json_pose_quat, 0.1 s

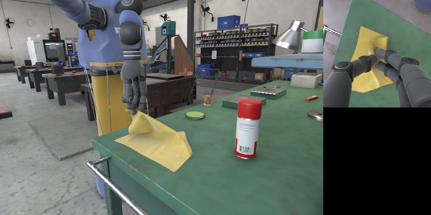R 814 -417 970, 0 0 -100, -39 92 0, 0, tips 0 -10 177, 15 6 179, -15 7 178. Camera 1411 -822 1175, -71 64 -28, 67 74 -3
{"arm": {"position": [0.814, -0.417, 0.970], "rotation": [0.001, 0.199, -0.980, -0.001], "gripper": 0.000, "thumb": [0.000, -0.010, 0.177], "index": [0.015, 0.006, 0.179], "middle": [-0.015, 0.007, 0.178]}}

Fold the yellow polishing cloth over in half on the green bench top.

{"arm": {"position": [0.814, -0.425, 0.964], "rotation": [0.000, 0.218, -0.976, 0.001], "thumb": [0.000, 0.005, 0.170], "index": [0.015, -0.007, 0.173], "middle": [-0.015, -0.006, 0.173]}}
